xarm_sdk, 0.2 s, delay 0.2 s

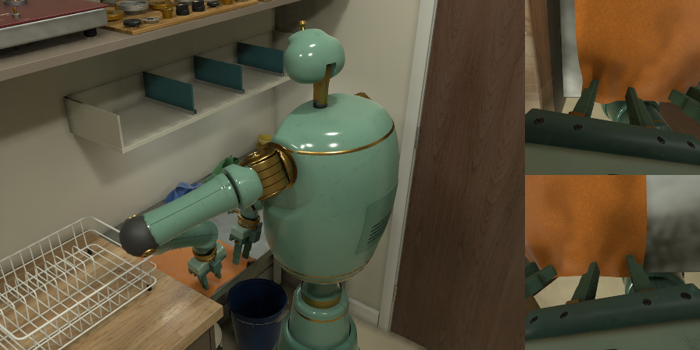R 252 85 888, 9 21 -97, 7 -98 -21, 43. L 251 224 887, 9 -22 -97, -7 -98 21, 43. Base. Camera -634 1103 1919, 54 -69 -48, -79 -61 -1
right.set_servo_cartesian([251.7, 85.4, 887.6, -168.0, -5.8, 2.8])
right.set_gripper_position(333)
left.set_servo_cartesian([251.1, 223.9, 887.5, 167.8, -5.7, -2.8])
left.set_gripper_position(332)
base.move(0.0, 0.0, 0.0)

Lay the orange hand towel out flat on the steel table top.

right.set_servo_cartesian([252.6, 84.8, 892.0, -168.0, -5.8, 2.8])
right.set_gripper_position(348)
left.set_servo_cartesian([251.7, 224.2, 891.8, 167.7, -5.7, -2.8])
left.set_gripper_position(347)
